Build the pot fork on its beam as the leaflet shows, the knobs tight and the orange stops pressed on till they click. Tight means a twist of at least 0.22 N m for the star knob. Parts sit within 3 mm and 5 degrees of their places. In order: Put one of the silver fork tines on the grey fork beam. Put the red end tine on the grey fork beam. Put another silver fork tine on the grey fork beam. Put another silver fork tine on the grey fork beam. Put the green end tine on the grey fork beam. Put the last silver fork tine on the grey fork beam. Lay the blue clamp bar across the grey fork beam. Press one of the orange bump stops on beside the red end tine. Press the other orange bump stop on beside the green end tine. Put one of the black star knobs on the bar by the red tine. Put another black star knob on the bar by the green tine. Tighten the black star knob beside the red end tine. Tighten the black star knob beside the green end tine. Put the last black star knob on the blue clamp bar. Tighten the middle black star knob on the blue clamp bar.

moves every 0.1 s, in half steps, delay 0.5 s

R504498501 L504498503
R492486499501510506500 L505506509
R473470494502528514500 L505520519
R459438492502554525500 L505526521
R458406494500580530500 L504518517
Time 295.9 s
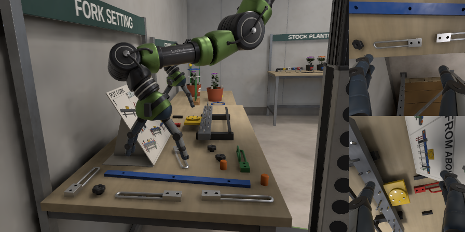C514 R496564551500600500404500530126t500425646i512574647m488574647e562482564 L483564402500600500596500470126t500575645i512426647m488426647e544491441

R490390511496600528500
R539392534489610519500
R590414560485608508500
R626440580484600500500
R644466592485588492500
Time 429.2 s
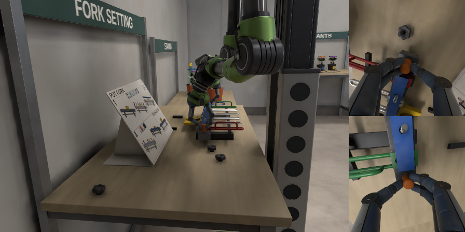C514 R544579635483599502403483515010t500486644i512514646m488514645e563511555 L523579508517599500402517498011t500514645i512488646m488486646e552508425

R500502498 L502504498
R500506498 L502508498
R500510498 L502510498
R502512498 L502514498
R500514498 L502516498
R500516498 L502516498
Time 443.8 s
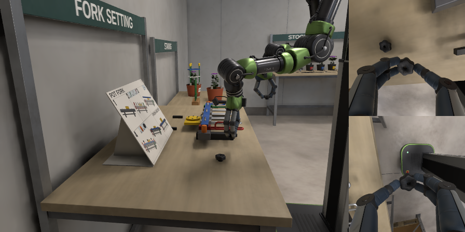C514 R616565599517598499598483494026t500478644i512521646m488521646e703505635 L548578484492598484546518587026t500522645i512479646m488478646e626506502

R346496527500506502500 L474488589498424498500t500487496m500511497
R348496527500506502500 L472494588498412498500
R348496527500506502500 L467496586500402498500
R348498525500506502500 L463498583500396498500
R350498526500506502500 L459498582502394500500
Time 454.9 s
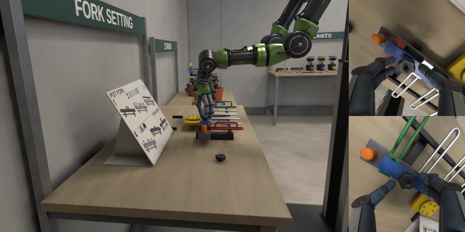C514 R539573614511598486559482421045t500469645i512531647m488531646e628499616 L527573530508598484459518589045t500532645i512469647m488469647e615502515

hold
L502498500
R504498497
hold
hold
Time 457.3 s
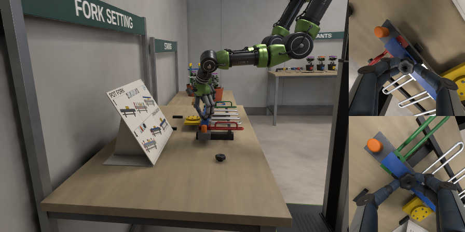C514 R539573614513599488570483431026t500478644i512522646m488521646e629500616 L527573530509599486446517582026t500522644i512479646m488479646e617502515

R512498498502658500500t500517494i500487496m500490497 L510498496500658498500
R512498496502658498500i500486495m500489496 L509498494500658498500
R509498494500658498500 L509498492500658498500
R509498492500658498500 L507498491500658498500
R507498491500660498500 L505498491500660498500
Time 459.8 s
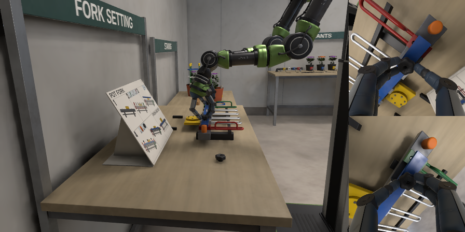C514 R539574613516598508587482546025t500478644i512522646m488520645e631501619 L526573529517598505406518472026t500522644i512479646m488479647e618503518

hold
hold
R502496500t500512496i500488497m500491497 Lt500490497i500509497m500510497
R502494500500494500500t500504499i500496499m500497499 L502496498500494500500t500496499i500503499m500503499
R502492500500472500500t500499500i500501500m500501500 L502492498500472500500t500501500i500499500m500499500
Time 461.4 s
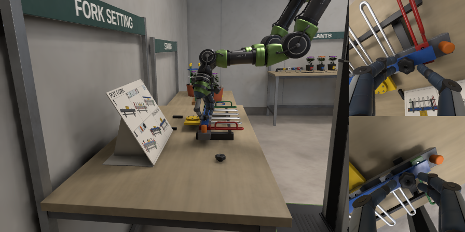C514 R539572613507598517538481591042t500470645i512530647m488530646e629500620 L527572529510598515446518418043t500530645i512471646m488470646e616502519

R509498505500342498500 L507498503500342498500
R507498505500342498500 L507498503500342498500
R505498505502342498500 L505496503500340498500
R505496505502344498500 L505496505500340498500
R503498506502344498500 L505498505502342498500
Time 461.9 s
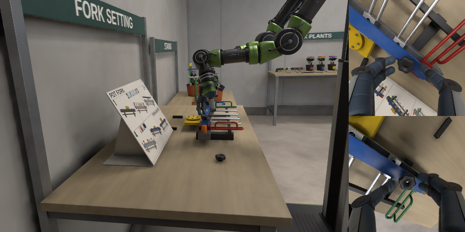C514 R540572613488598514437482576045t500468645i512531647m488531647e621495620 L528572529491598516549518415046t500532646i512469646m488469646e609498520

R503498506502344498500 L503498506502342500500
R501498504502342498500 L503498506502342500500
R501498504502342500500 L501498506502340500500
R499496504502342500500 L499498504502340500500
R498498502502342500500 L498498502502342500500
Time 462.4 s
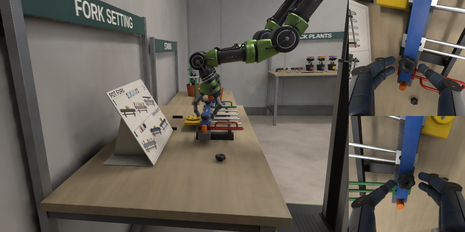C514 R540572614482598496404482479046t500468645i512531647m488531647e617493618 L528572530482598498598518505046t500532646i512469646m488469646e605496519

R496500503502348502500 L496500503502346502500
R498504502502356502500 L498504502502354502500
R498504500502374502500 L498504502502372502500
R498504500502396502500 L498504500502394502500
R498502500500432502500 L498502500500432502500
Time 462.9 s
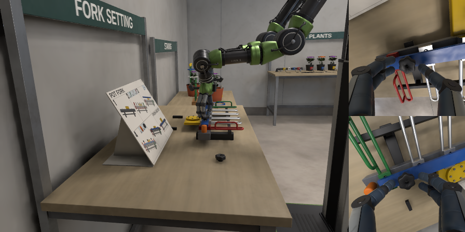C514 R540572614496598482475482405046t500468645i512531647m488531647e621495616 L527572530493598483539518590046t500532646i512469646m488469646e609498516

R500502502500464502500 L500502500500464502500
L502498502
hold
hold
R504498499
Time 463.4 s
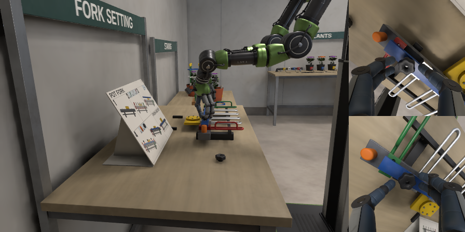C514 R539573614511598487559483421046t500468645i512531647m488531647e628499616 L527573530509598485453518586046t500532646i512469646m488469646e615502515

Rt500508500i500492500m500491500 Lt500491500i500508500m500508500
Rt500502500i500498500m500498500 Lt500497500i500502500m500502500
Rt500511497i500492498m500492498 Lt500489497i500508498m500508498
Rt500505500i500495500m500495500 Lt500495500i500505500m500505500
Rt500504500 Li500504500m500504500
Rt500497502i500497501m500497501 Lt500502501i500503501m500503501
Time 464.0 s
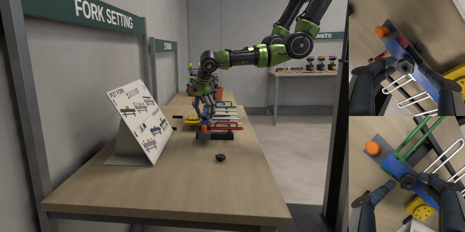C514 R539573614512599488567483428046t500468645i512531647m488531647e629500616 L526573530510599486444517581046t500532646i512469646m488469646e617502515

Rt500503499i500498499m500497499 Lt500503500i500503500m500504500
Rt500513496i500491497m500490497 Lt500491497i500505499m500505499
Rt500522491i500484494m500484494 L502500500t500481493i500512496m500512496
Rt500522491m500484494 Lt500475490i500516494m500516494
R502498502500514500500t500521492i500484495m500483494 L504498499500514500500t500478491
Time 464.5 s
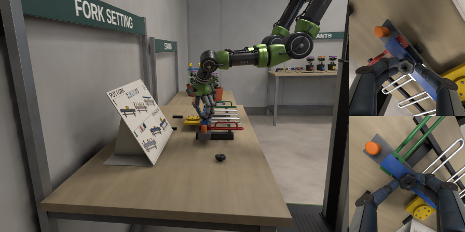C514 R539573614512599488567483427030t500476645i512523647m488523647e629500616 L526573530510599486444517581030t500524646i512477646m488476646e617502515

R504498501500540500500t500519493 L506498499500540500500t500480493
R506498501500572500500m500484494 L506498499500574500500i500515495m500515495
R508498501500604500500 L508498501500606500500i500514495
R510498500500628500500 L510498500500630500500
R510498500500644500500i500485495m500485495 L510498498500646500500t500480493
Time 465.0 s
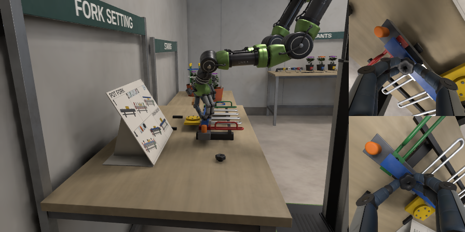C514 R539574614512599488567483427025t500478644i512522646m488521646e629500616 L526574530510598486444517581026t500522644i512479646m488479646e616502515

R510498498500652500500t500519493 L510498496500654498500t500481493i500513496m500514496
R512498496500656498500t500518493 L509498494500658498500
R509498494500656498500 L509498494500660498500
R509498494500658498500 L509498492500660498500
R509498492500658498500 L507498491500660498500
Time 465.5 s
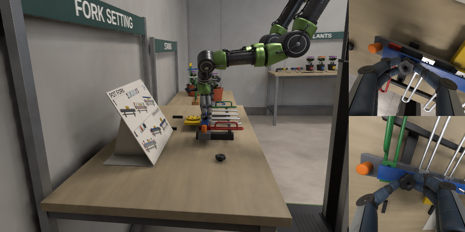C514 R539574615502598482514482403025t500478644i512521646m488520646e626498616 L527574531499598482500518598026t500522644i512480646m488479646e613501515

R507498491500658498500 L506498489500660498500t500482494m500513496
R505498491500656498500 L504498489498660498500i500513496
R502498489498656498500 L502498489498660498500m500512496
R502498489498656498500 L500498490498660498500t500483494i500512496
R500498490498658498500 L498498490498658498500
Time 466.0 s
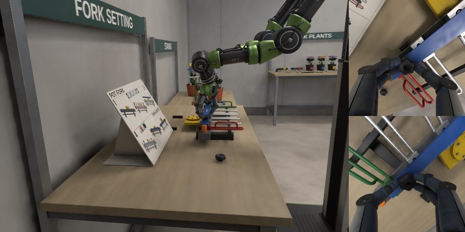C514 R540574614485598490421482442026t500478644i512521646m488521646e619494616 L528574530483598492587519545026t500522644i512479646m488479646e607497517

R499498492498658500500 L497498492498658500500
R497498492498658500500 L497498492498658500500
R495498495498658500500 L495498495498660500500
R495498495498658500500 L495498497496660503500
R495498497498658502500 L496498499498660502500
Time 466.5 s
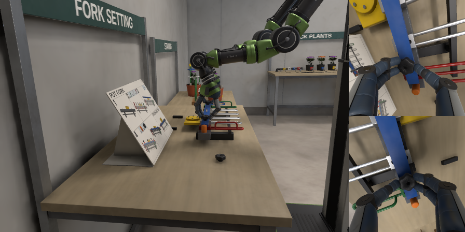C514 R540574613484598508411482543025t500478644i512521646m488521646e617493618 L528574529485598511580519443026t500522644i512479646m488479646e605496519

R496498499500658502500 L496498501498658502500t500484495
R496498501500654502500 L496498501498656502500
R496498503500650502500 L498498502498650502500
R496498503498636502500 L498498502500638502500
R498498502501618504500 L500498502500618502500t500485495
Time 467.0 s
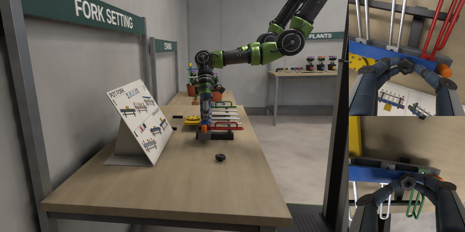C514 R540574613500598518498482598025t500478644i512521646m488521646e623497620 L527574529503598518485518403026t500522644i512479646m488478646e611499520

R500498502501586504500 L500498502500588502500
R500498500502550502500 L502498500500552502500i500512496
L502498500t500486495m500512496
R502498500502508500500
hold
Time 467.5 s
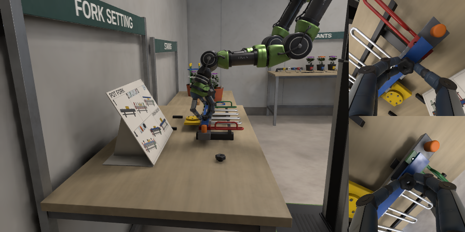C514 R539574613516598509583482552025t500478644i512521646m488521646e630501620 L526574529517598506408518464026t500522645i512479646m488478646e617503518

hold
hold
R502496500t500513496i500488497m500488496 Lt500489497i500509497m500509497
R502494498500494500500t500504499i500496499m500496499 L502496498500496500500t500496499i500503499m500503499
R502492498500472500500t500499500i500501500m500501500 L502494498500474500500t500501500i500499500m500499500
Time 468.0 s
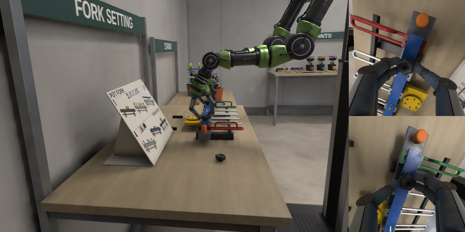C514 R539574613517599504595483525025t500478644i512521646m488521646e632501619 L526574530517599501402517493026t500522645i512479646m488478646e619503517

R504490497500442500500t500498500i500502500m500502500 L503492495500444500500t500502500i500498500m500498500
R506490497502408500500t500497500i500503500m500503500 L505490495500410500500t500503500i500497500m500497500
R508492497502380500500t500496500i500503500m500504500 L505492495500382500500t500504500i500496500m500496500
R508496497500362500500t500494501i500506500m500508500 L505496495500362500500t500507500i500492500m500494500
R506498497498350500500t500494501 L505500495500350500500
R506500497498344500500t500495501 L506500497498344500500m500496500
R508498499498340500500 L506498497498342500500t500502500
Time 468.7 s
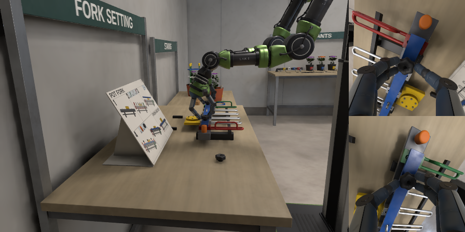C514 R539573613516599506592483536029t500477644i512524646m488523646e632501619 L526573529517598503403517482030t500524645i512478646m488476647e619503517

R508498499498340500500 L508498499498342500500
R510498500498340498500 L508496499498342500500
R508498501500342498500t500499500 L508498501498342498500
R509498503500342498500 L508498501500342498500
R507498505500342498500 L509498503500342498500
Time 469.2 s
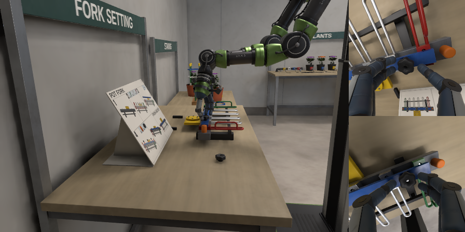C514 R539573613505598518527482595043t500470645i512530646m488530646e627499620 L527573529508598517456519412044t500531645i512470646m488470647e615501519

R507498505500342498500 L507498503500342498500
R505496505502342498500 L507496503500342498500
R505496505502342498500 L505496505502342498500
R503498506502340498500 L505498505502342498500
R503498504502340498500 L503498506502342498500
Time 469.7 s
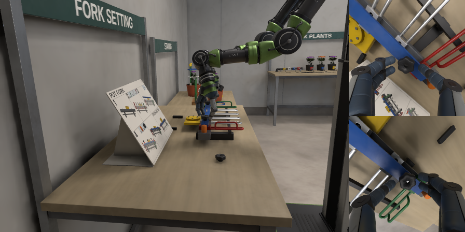C514 R540573613486598512428482566045t500468645i512531646m488531646e620494620 L528573529489598514558518421045t500531645i512469646m488469647e607497520

R501498504502340498500 L501498506502342498500
R499498504502342500500 L499498506502342500500
R499498504502342500500 L499498504502340500500
R498498502502342502500 L498498502502342500500
R498500502502346502500 L498500502502346500500
